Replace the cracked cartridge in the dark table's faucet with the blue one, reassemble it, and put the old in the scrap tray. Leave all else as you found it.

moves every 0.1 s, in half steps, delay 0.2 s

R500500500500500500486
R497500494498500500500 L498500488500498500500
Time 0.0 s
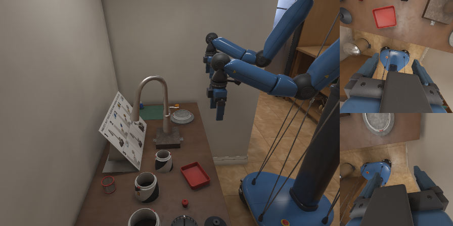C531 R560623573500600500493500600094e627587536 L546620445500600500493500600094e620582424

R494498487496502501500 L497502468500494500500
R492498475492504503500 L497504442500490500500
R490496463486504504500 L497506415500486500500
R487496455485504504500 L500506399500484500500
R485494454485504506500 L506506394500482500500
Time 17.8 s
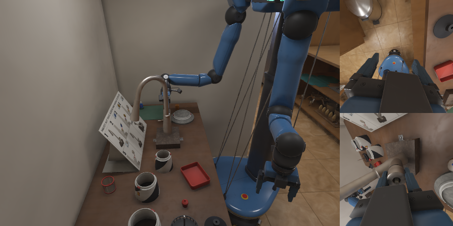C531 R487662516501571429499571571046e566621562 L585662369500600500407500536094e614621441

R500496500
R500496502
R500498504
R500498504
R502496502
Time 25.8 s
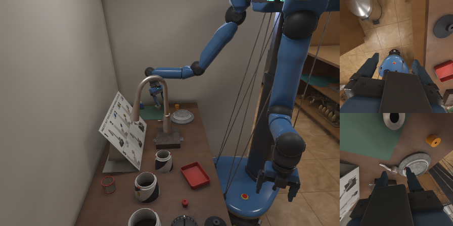C531 R478669562530591472584488553052e540609569 L585662369500600500407500536094e614621441

R510486471497532488500
R510486471497532486500
R508486473495532486500
R508486473495532486500
R508484471497532488500
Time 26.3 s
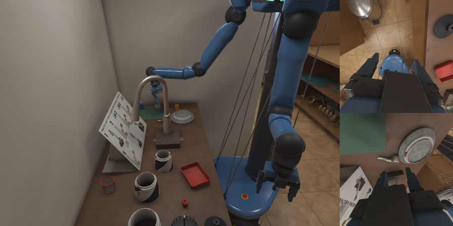C531 R481665554531586460594478524052e542611569 L585662369500600500407500536094e614621441

R509484469497532488500
R509486469497532486500
R507486468495534486500
R506484470495534488500
R506486472497532488500
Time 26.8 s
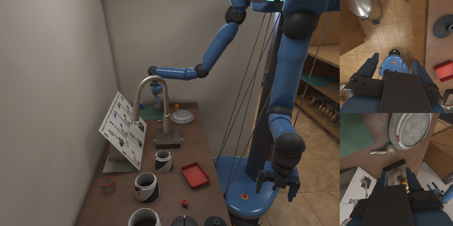C531 R483661545527581448594465495052e547613568 L585662369500600500407500536094e614621441

R506488470497532486500
R504486470495532486500
R504486472495532488500
R506486472497534488500
R508486475497532486500
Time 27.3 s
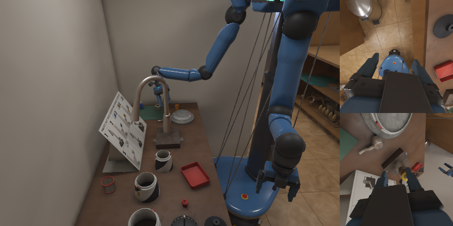C531 R484657537519576438583453468052e554616566 L585662369500600500407500536094e614621441

R506486474495532486500
R504486474495532488500
R504486474497532488500
R504486476497530488500
R504490480497524490500
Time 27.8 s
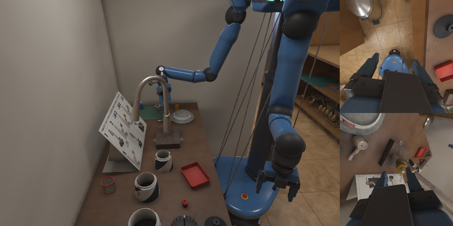C531 R486654530508572431562443447052e562619565 L585662369500600500407500536094e614621441

R501494486499516494500
R501496492498508496500
R500498498
hold
hold
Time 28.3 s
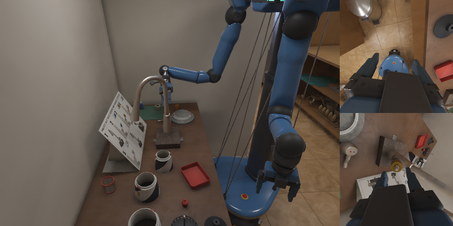C531 R487652526502571429548438439052e565620564 L585662369500600500407500536094e614621441

R500506494
R503512486
R504520480
R502524476
R502526474
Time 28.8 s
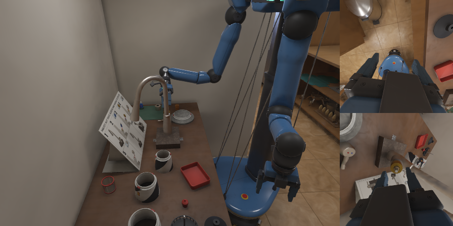C531 R487654523502571429549438439052e566621564 L585662369500600500407500536094e614621441

R502526474
R502524476
R502518480
R501512488
R500506494
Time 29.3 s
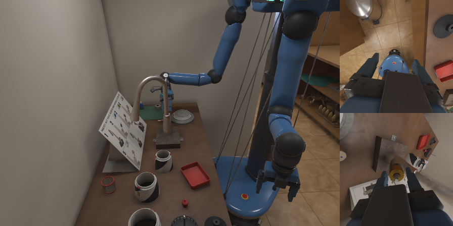C531 R487661516502571429549438439052e566621562 L585662369500600500407500536094e614621441

hold
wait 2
R500500498500500500494
R498502496500500500460
R498502498500500500460
R500500500500500500460
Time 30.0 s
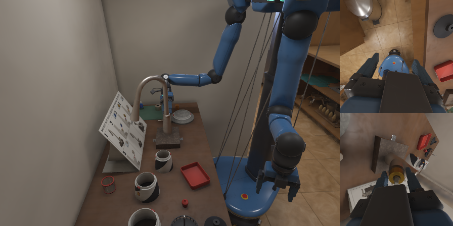C531 R487662515502571429549438439052e566621562 L585662369500600500407500536094e614621441

R502500500500500500460
R502500500500500500490
R502500500500500500490
R502500500500500500490
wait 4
R500498500500498504500
R500498500501494508500
R500498500501488512500
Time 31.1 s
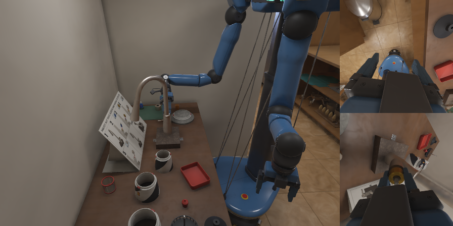C531 R487662515502571429550438439039e566621562 L585662369500600500407500536094e614621441

R500498500501482518500
R500498500500476524500
R500498500500472528500
R500498502499466534500
R500498502499462538500
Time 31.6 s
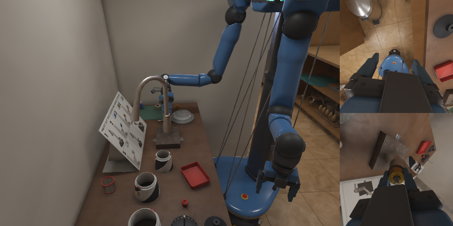C531 R487662515502571429570449451039e566621562 L585662369500600500407500536094e614621441

R500498502500456544500
R500498500500452548500
R500498500500450550500
R498498500500450550500
R498498500498450550500
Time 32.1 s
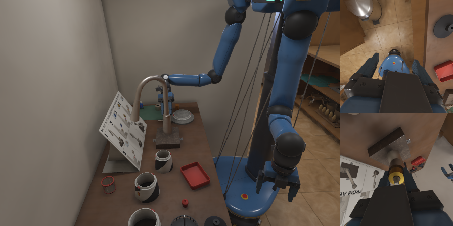C531 R487662515502571430598486488039e566621562 L585662369500600500407500536094e614621441

R498498502498450550500
R498498502498450550500
R500498502498450550500
R500498502498450548500
R500498502500450548500
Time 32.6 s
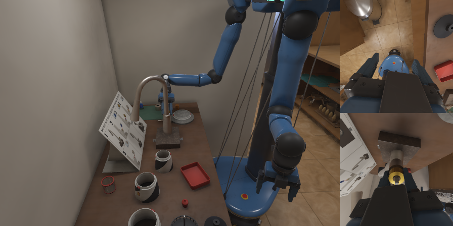C531 R487662515501571430588533535039e566621562 L585662369500600500407500536094e614621441

R498498502500450550500
R498498502500450550500
R498498502500450550500
R500498502500450548500
R500498502499458540500
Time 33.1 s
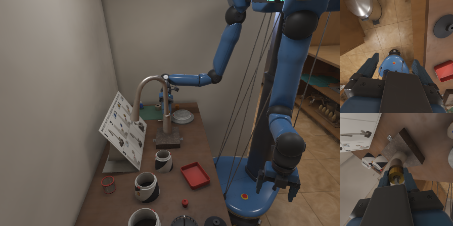C531 R487662515501571429539565566039e566621562 L585662369500600500407500536094e614621441

R500498502499468532500
R500498502500476522500
R500498502501484514500
R500498502499492508500
hold
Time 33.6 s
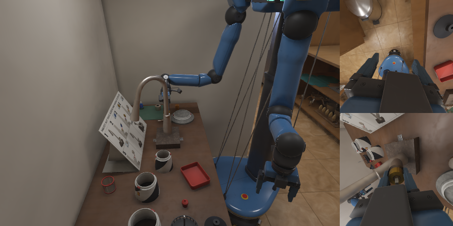C531 R487662515501571429500571571039e566621562 L585662369500600500407500536094e614621441

hold
R500498502500492506500
R500498502501484516500
R500498502500472528500
R500498502499462538500
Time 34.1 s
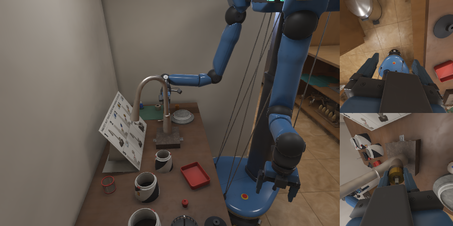C531 R487662515502571429489570570039e566621562 L585662369500600500407500536094e614621441

R498498500500450548500
R498498500499442558500
R498498500499438562500
R498498500499438564500
R498498500499436564500
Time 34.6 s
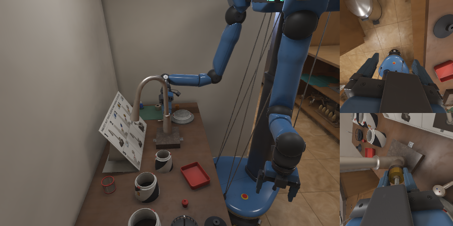C531 R487662515502571430429550549039e566621562 L585662369500600500407500536094e614621441

R498498500499438562500
R500498500499438562500
R500498502499436562500
R500498500499436562500
R500498500499436562500
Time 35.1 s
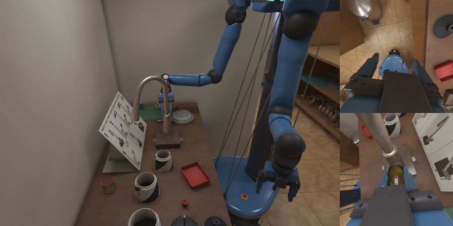C531 R487662515501571430400496494039e566621562 L585662369500600500407500536094e614621441

R500498500499436562500
R500498502499436562500
R500498502499436562500
R500498502499438560500
R500498502500446550500
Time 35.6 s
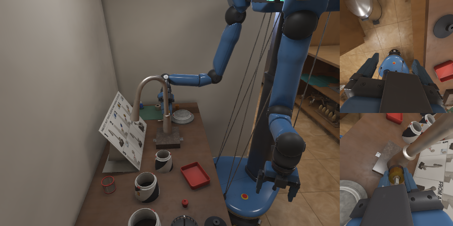C531 R487662515501571430440444443039e566621562 L585662369500600500407500536094e614621441

R500496502499458540500
R500496502500470528500
R500496502501480518500
R500496502499490508500
R500496502500496502500
